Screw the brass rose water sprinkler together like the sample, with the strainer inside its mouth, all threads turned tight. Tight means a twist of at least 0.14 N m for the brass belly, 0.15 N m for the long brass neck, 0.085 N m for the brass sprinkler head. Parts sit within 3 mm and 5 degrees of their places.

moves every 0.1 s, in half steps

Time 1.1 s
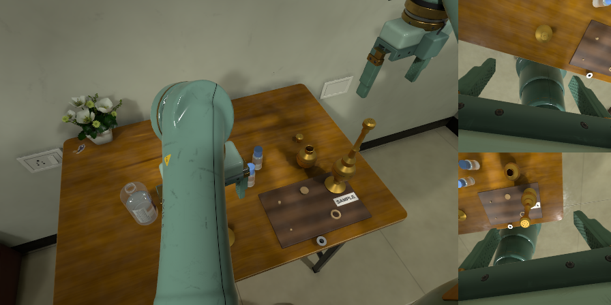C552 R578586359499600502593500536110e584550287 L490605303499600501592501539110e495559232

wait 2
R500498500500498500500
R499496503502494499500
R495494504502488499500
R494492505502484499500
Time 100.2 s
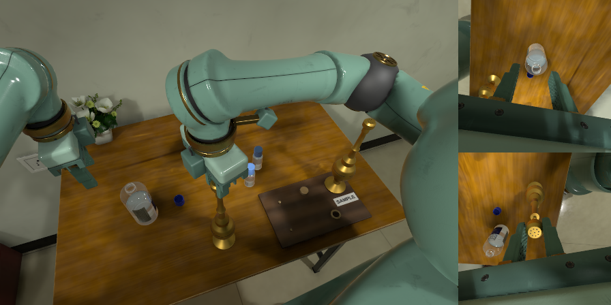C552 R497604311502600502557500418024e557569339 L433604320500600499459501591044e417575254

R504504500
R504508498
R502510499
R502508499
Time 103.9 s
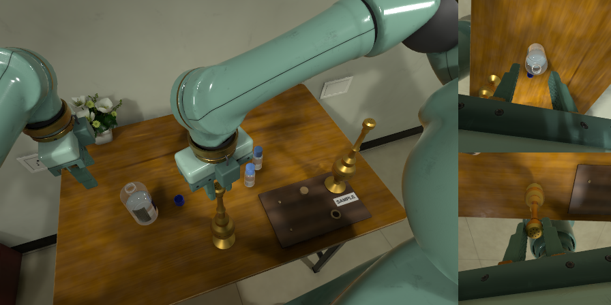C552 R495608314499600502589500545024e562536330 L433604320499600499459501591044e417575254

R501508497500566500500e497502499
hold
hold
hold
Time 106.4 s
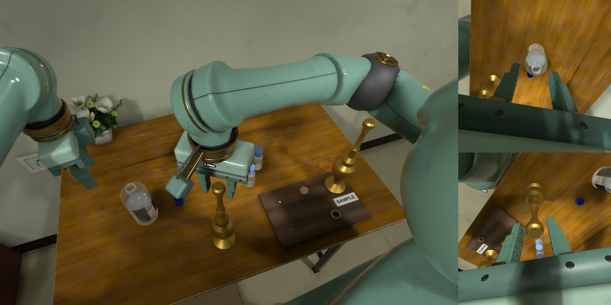C552 R492608309500600498402500519036e558571340 L433604320500600499459501591044e417575254

R499500498500390500500e494514496
R500500500500390500500e500502500
R502500499500390500500e500500500
R502500499500390500500e500500500
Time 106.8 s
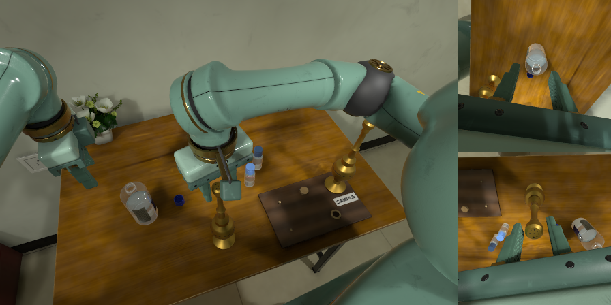C552 R494608308502600498418500443036e557572340 L433604320500600499459501591044e417575254

R500498500500396500500e500502500
R500498500501436502500
R502500499501476502500
R502500499500496500500
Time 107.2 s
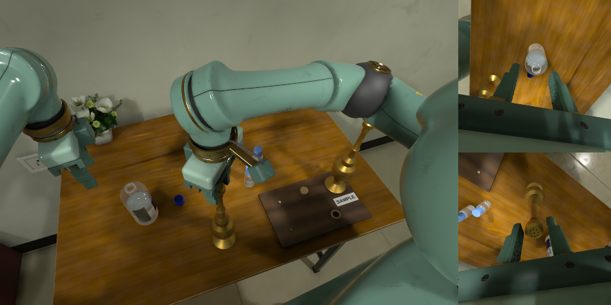C552 R495608308501600499456500410036e557573340 L433604320500600499459501591044e417575254

R502500499500502500464
R499500498500502500500
hold
hold
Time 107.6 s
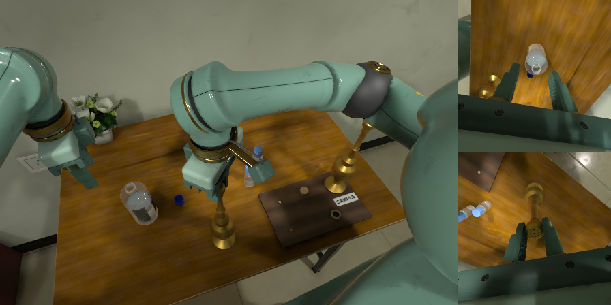C552 R495608308502600499455500411024e557573340 L434604320499600499459501591044e417575254

hold
R502504499
R502510499500506500500
R502510499500542500500
R502510499500582500500
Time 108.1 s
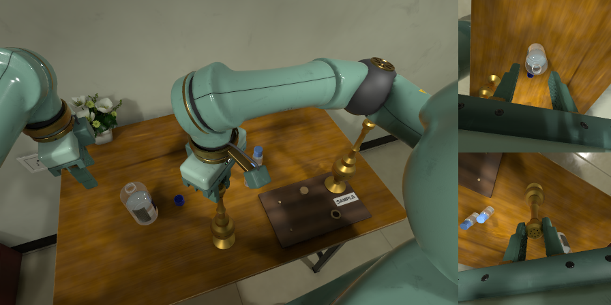C552 R495608308501600499438500422024e557572340 L434604320499600499459501591044e417575254

R500510500500602500500
R502510499499608498500
R502508499499608498500
R500508500500608500500
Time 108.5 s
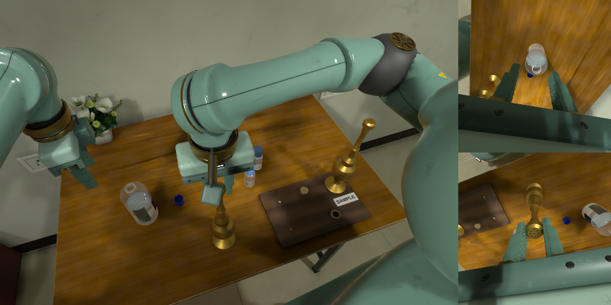C552 R493608309500600498401500488024e560561340 L434604320500600499459501591044e417575254

R500508500500606500500e506466495
R502508499500606500500e505462491
R502508499500608500500e507460490
R500508500500608500500e507454486
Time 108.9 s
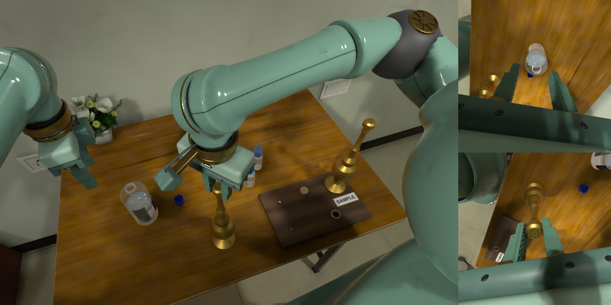C552 R491608310499600499421500561024e561552338 L434604320500600499459501591044e417575254

R500508500497608499500
R500508500499608498500
R501510497500606500500
R501510497500606500500
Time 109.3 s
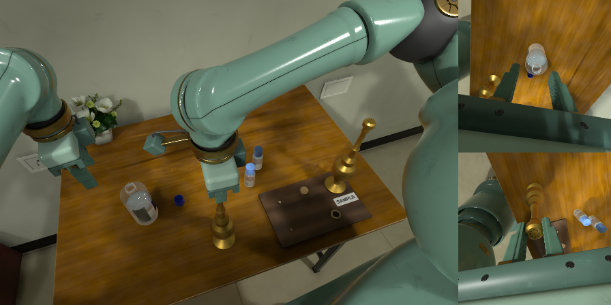C552 R491608312498600499477500597024e562542334 L434604320499600499459501591044e417575254

R502508499500606500500
R500508500500608500500e497480484
R500508500500608500500e498494495
R500508500500608500500e497500497
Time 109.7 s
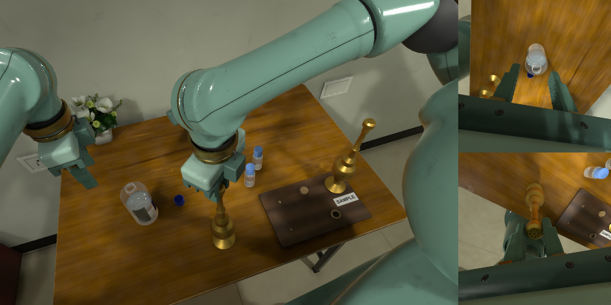C552 R493608314498600501560500580024e562536330 L434604320499600499459501591044e417575254

R502508499500608500500e496504500
R501508497500608500500e496506502
R500508500498608501500e497506503
R501508497498606501500e499492494
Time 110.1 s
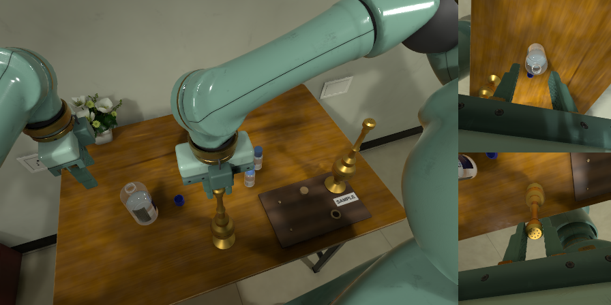C552 R496608314499600502599500514024e562536330 L434604320499600499459501591044e417575254

R501508497500606500500
R501508497500600500500
R500508500500564500500
hold
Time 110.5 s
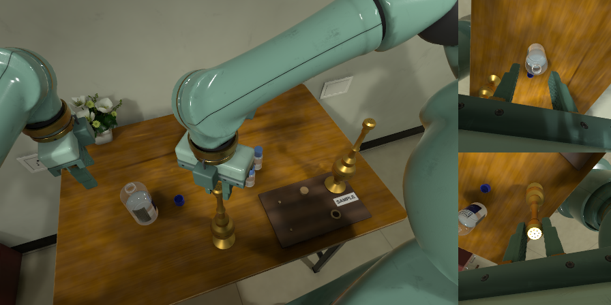C552 R497608312500600502591501459024e562530325 L434604320499600499459501591044e417575254

hold
R502508499500502500500
hold
hold
R499504498
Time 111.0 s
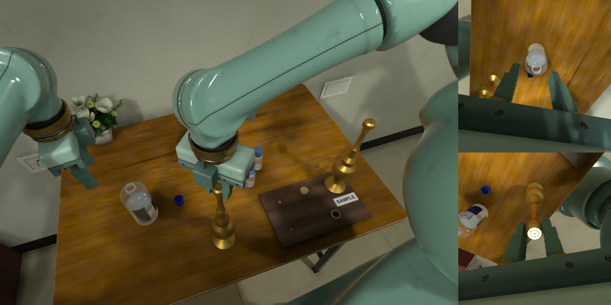C552 R497608312500600502591501457024e562530325 L434604320499600499459501591044e417575254

R499500498499500498515
R502500499500500500512
R502500499
hold
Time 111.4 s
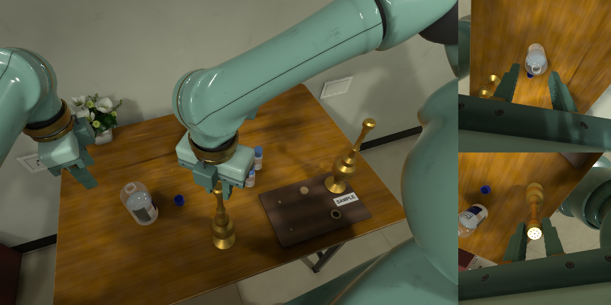C552 R497608312500600502590501457024e562530325 L433604320500600499459501591044e417575254

hold
hold
R502498499500492500500
R501498497500454500500
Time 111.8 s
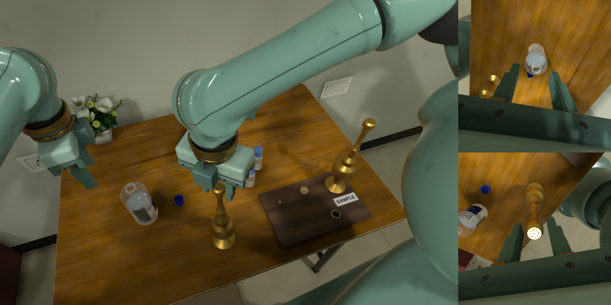C552 R497608312500600502591501459036e562530325 L433604320500600499459501591044e417575254

R499500498500412500500
R500500500500392500500
R501500502500388500500
R502500499500388500500
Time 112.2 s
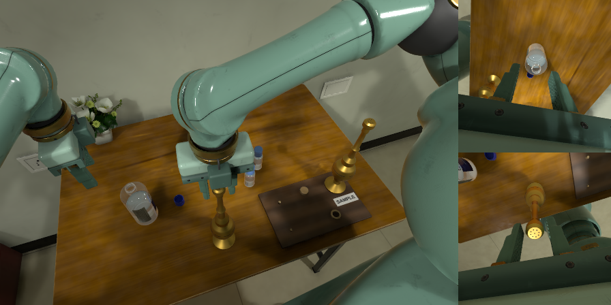C552 R495608314499600502596500529036e562539332 L433604320500600499459501591044e417575254

R502500499500386500500
R502500499502388499500
R499500498502388499500
R499500498500388500500
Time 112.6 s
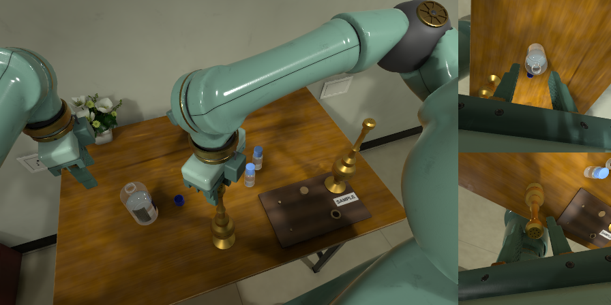C552 R493608314498600501552500586036e562549337 L433604320500600499459501591044e417575254

R502500499500388500500
R502500499500388500500
R499500498500390500500
R499500498500388500500e489552505
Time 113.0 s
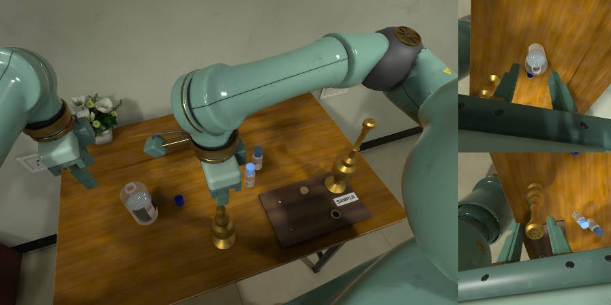C552 R491608312498600499462501593036e560560340 L433604320500600499459501591044e417575254

R501500497502388499500
R502500499502388499500e487554500
R501500497500386500500
R502500499500388500500e492534497
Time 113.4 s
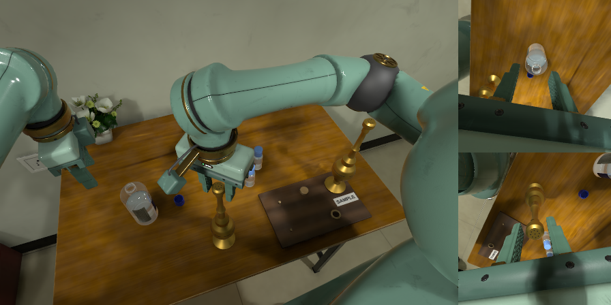C552 R492608310500600498410501544036e558571340 L434604320500600499459501591044e417575254

R502500499501388502500e497512499
R501500497501388502500e500502500
R499500498500390500500e499500498
R500498500500388500500e499498498
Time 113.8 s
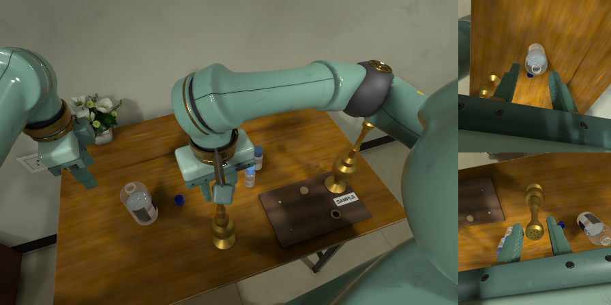C552 R493608308501600498411500454036e557573340 L433604320499600499459501591044e417575254

R502498499500396500500e500498500
R502500499500434500500
R500500500500476500500
hold
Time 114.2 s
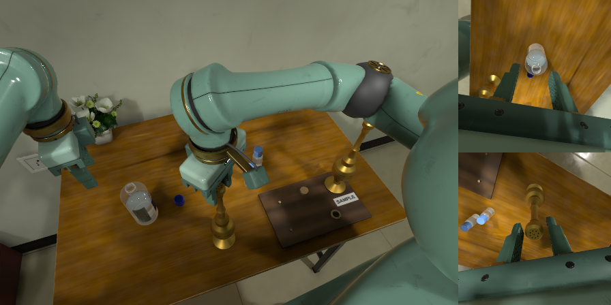C552 R495608308502600499444500417036e557573340 L433604320500600499459501591044e417575254

R501498497501500502464
hold
hold
hold
R500500500
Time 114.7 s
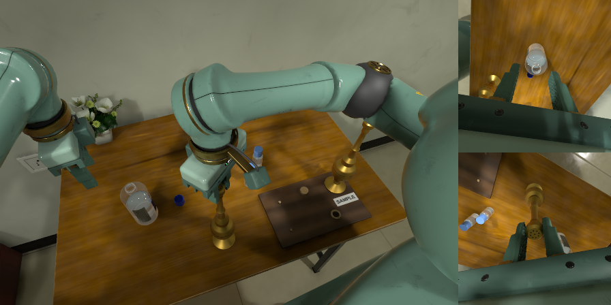C552 R495608308501600499444500417024e557573340 L433604320500600499459501591044e417575254

R500504500
R500508500500508500500
R502508499500544500500
R502510499500582500500
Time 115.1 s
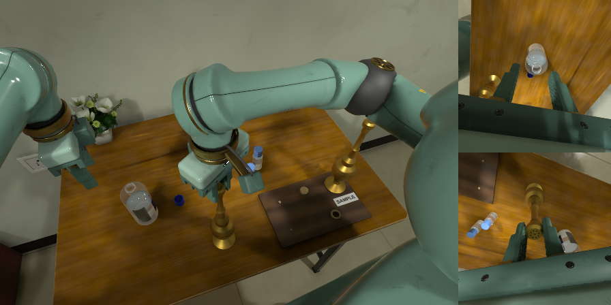C552 R494608308501600499428500431024e558572340 L434604320499600499459501591044e417575254

R500510500499602498500
R500510500499606498500
R500510500499606498500
R502510499500608500500
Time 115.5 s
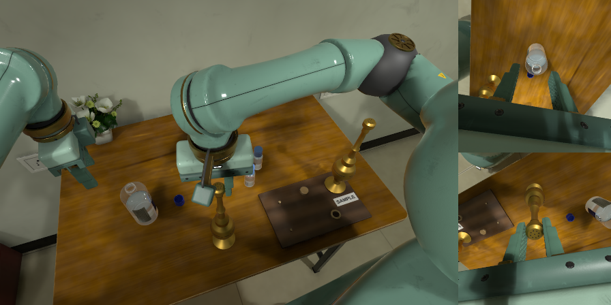C552 R492608308500600498401500490024e560561340 L434604320499600499459501591044e417575254

R502510499500608500500
R502508499499608498500
R500508500499608498500
R500508500499608498500
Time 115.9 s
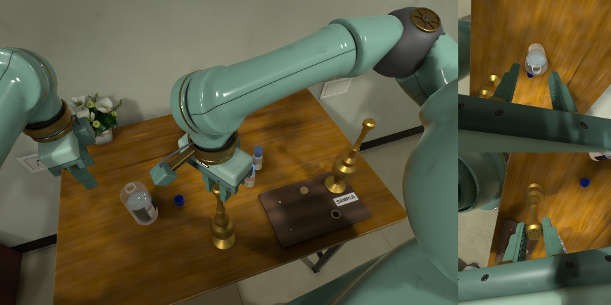C552 R491608311499600498429500571024e561551338 L434604320500600499459501591044e417575254

R502508499500608500500
R502508499500606500500
R502508499499608498500
R501508497499608498500
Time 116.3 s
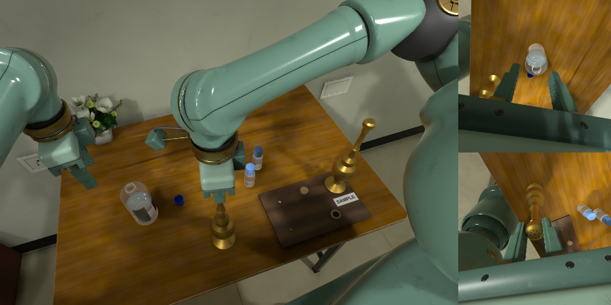C552 R492608313498600500490500599024e562541333 L434604320499600499459501591044e417575254

R502508499500608500500e497472479
R502508499500608500500e499484487
R502508499500608500500e498496496
R501508497500606500500e501502502
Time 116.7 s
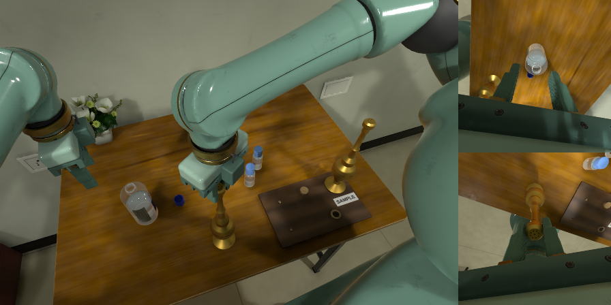C552 R494609314498600502570500571024e562536330 L434604320499600499459501591044e417575254

R502510499500608500500e496506502
R502510499499606498500e498504501
R502510499497608499500e495502498
R501510497500608500500e497488488
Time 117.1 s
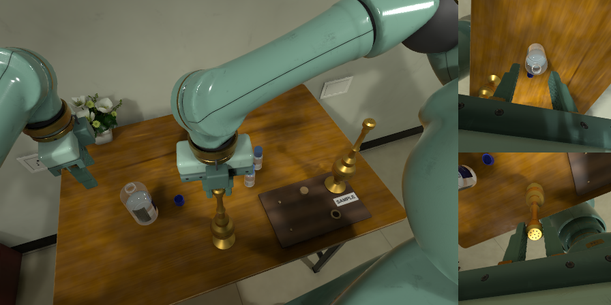C552 R496609313500600502600500501024e562536330 L434604320500600499459501591044e417575254

R501510497500608500500
R501510497500600500500
R501510497500564500500
R501510497500526500500
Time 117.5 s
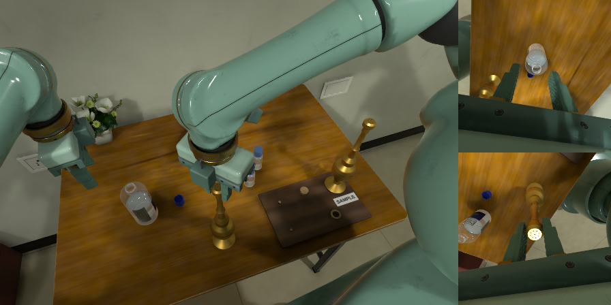C552 R497609312501600502585501447024e562530324 L434604320499600499459501591044e417575254

R502510499
hold
R501508497
R501504497
R501500497499500498514
R502500499499500498512
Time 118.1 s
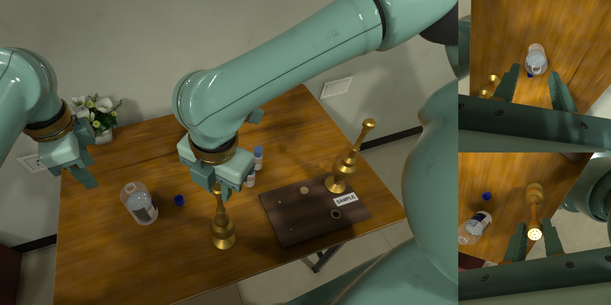C552 R497609312501600502584500446028e562530324 L433604320500600499459501591044e417575254

R502500499500500500500
hold
R499498498500492500500
R499498498500454500500
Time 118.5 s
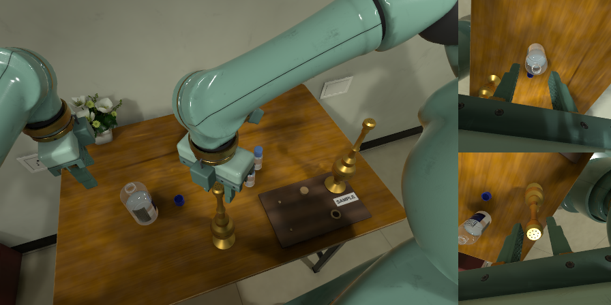C552 R497609312501600502585500447036e562530324 L433604320499600499459501591044e417575254

R500500500500412500500
R502500499500390500500
R500500500500388500500
R500500500500386500500
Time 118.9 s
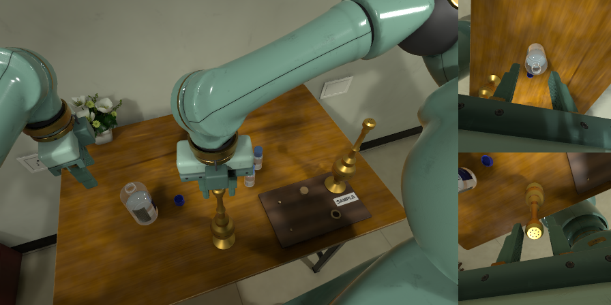C552 R496609313500600502598500518036e562539332 L434604320500600499459501591044e417575254

R500500500500388500500
R502500499500388500500
R501500497500388500500
R501500497500388500500
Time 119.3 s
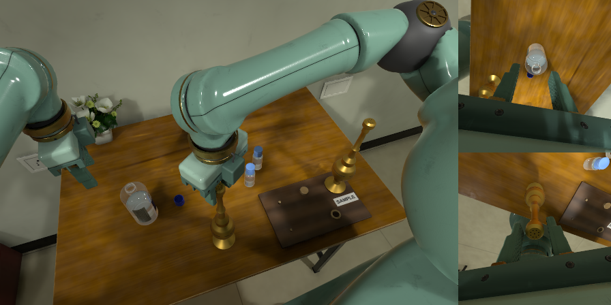C552 R493609314498600500553501585036e562549337 L433604320500600499459501591044e417575254

R502500499500386500500
R502500499500388500500
R500500500502388499500
R500500500502388499500e489552505
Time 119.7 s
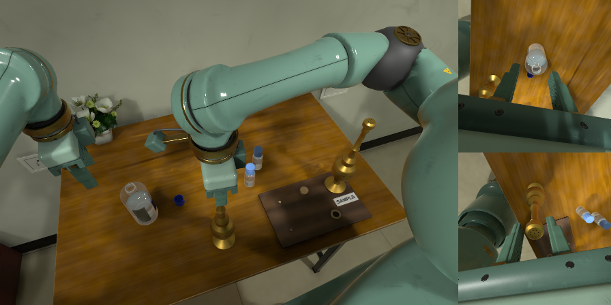C552 R492609312498600499473500596036e560559340 L433604320500600499459501591044e417575254

R501500497500386500500
R501500497500386500500
R501498497500386500500e488550497
R502498499500390500500e489540496
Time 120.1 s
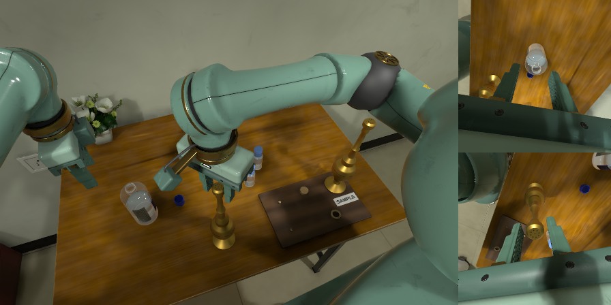C552 R492608310500600498410501544036e558571340 L433604320500600499459501591044e417575254

R500500500501390502500e495520498
R500500500501386502500e500504500
R502500499500386500500e500500500
R502500499500388500500e500500500
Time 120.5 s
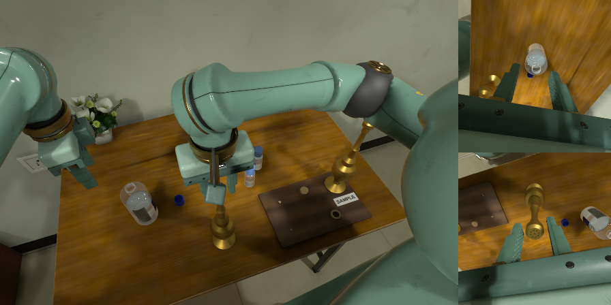C552 R493608308501600498407500463036e557573340 L433604320500600499459501591044e417575254

R502500499500388500500e500500500
R500500500501388502500e500500500
R500500500501394502500e500502500
R502500499500434500500
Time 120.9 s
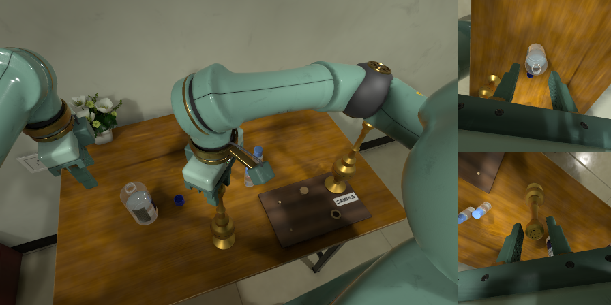C552 R496609308502600499462500408036e557573340 L433604320500600499459501591044e417575254

R502498499500474500500
hold
R499498498500502500464
R499500498500502500500
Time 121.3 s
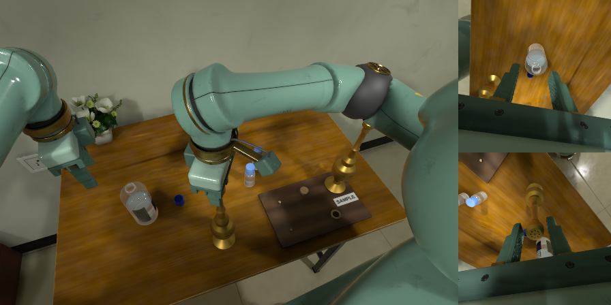C552 R496609309502600499473500404036e557574340 L433604320500600499459501591044e417575254

R502500499
hold
hold
R500504500
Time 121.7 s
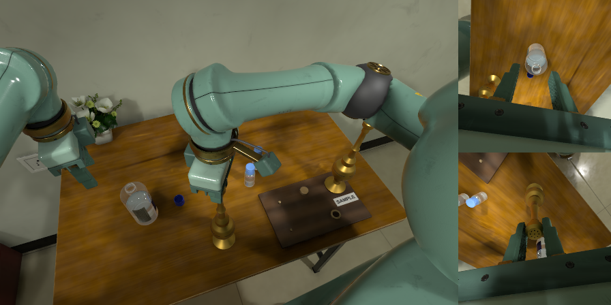C552 R496609309502600499472500404024e557574340 L433604320500600499459501591044e417575254

R500510500500506500500
R500510500500542500500
R500510500500580500500
R500510500500600500500
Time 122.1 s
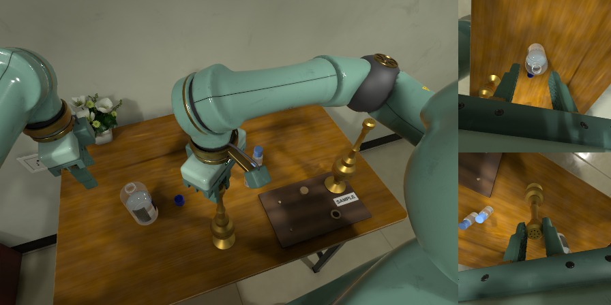C552 R495609308501600499439500421024e558570340 L434604320499600499459501591044e417575254

R501510497500604500500
R502510499499606498500
R502510499499604498500e508466498
R502510499499606498500
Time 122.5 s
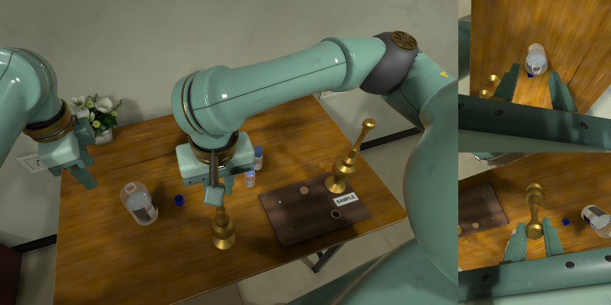C552 R493609308500600498403500476024e560560340 L434604320500600499459501591044e417575254

R502510499499606498500
R500510500499604498500
R500510500500604500500
R502510499500604500500
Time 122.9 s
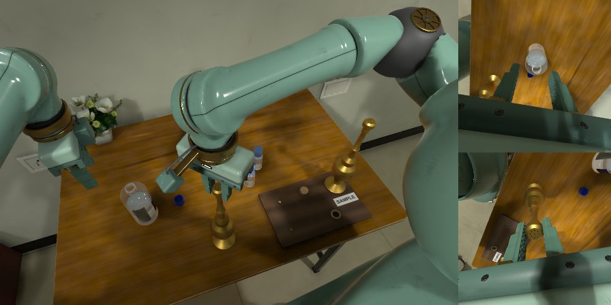C552 R491609310498600498419500558024e561551338 L434604320499600499459501591044e417575254

R502510499500606500500
R502510499499604498500
R502510499499604498500
R502510499499604498500
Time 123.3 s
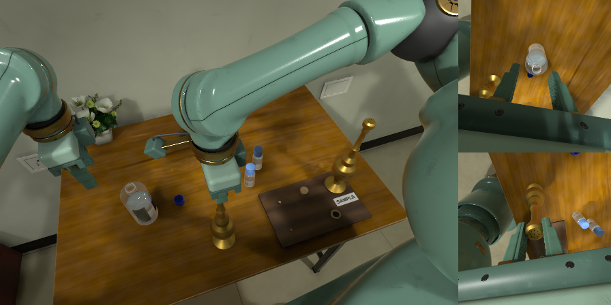C552 R492609312498600500481500598024e562541334 L434604320499600499459501591044e417575254

R502512499499604498500e499470478
R502512499500606500500e498482486
R502512499500604500500e498496496
R500514500499604498500e499506503
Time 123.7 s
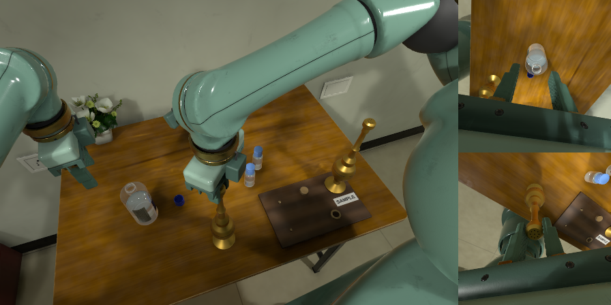C552 R493609314498600501554500584024e562536330 L434604320499600499459501591044e417575254

R500514500499604498500e499506503
R502514499500606500500e496506502
R502516499500602500500e497508503
R502516499499590498500e498510505
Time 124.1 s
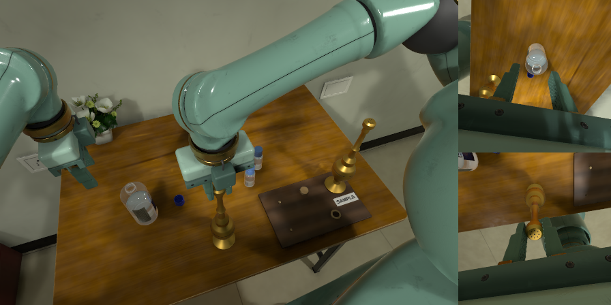C552 R495609314499600502596501526024e562536330 L434604320499600499459501591044e417575254

R502514499499578498500e496506502
R501514497500572500500
R501512497500566500500
R502510499500542500500
